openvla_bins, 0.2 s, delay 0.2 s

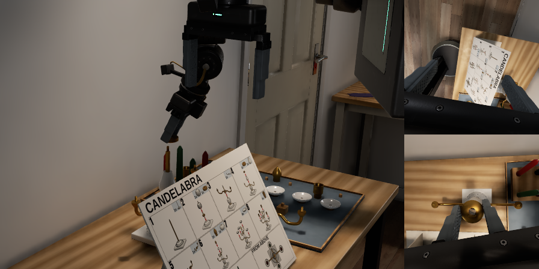R -77 -1 1411, -43 80 41, 34 -28 90, 37. L 33 -76 890, -3 95 30, -83 -19 52, 110. Camera 1507, 3 -95 -31

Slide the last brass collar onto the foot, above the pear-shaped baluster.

127 141 132 128 128 128 58 128 128 128 128 128 128 255
